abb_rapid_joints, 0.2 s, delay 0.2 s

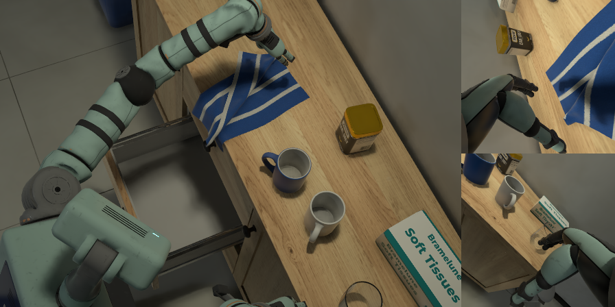R joints 125 83 -68 137 -128 108 -131, 469 -161 951, 0 0 -100, 100 0 0, 81, tips 13 -10 103, 18 89 104, 3 90 105. L joints 93 60 -25 50 98 -100 -35, 747 425 915, 28 42 -86, -54 81 22, 81, tips 12 12 103, 18 -89 104, 3 -88 106. Torso joints 80. Camera 208 -305 2200, 23 36 -90, 91 -40 8
T_ROB_R: MoveAbsJ [125.1,82.9,-67.7,136.8,-128.4,107.5,-130.7], vmax, fine, tool0;
T_ROB_R: g_MoveTo 80.6;
T_ROB_R: Set_thumb [12.6,-10.4,103.3];
T_ROB_R: Set_index [17.8,89.0,104.3];
T_ROB_R: Set_middle [3.4,89.6,105.3];
T_ROB_L: MoveAbsJ [92.6,60.5,-24.5,49.7,98.1,-100.2,-35.3], vmax, fine, tool0;
T_ROB_L: g_MoveTo 80.6;
T_ROB_L: Set_thumb [12.3,11.5,102.9];
T_ROB_L: Set_index [18.1,-89.3,104.0];
T_ROB_L: Set_middle [3.3,-88.3,105.7];
Set_torso [79.8];

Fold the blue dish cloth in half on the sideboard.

T_ROB_L: MoveAbsJ [90.1,61.3,-22.2,47.5,100.6,-98.8,-36.2], vmax, fine, tool0;
T_ROB_L: g_MoveTo 51.9;
T_ROB_L: Set_thumb [12.6,-8.2,104.0];
T_ROB_L: Set_index [18.0,-69.3,105.2];
T_ROB_L: Set_middle [3.4,-69.4,104.9];
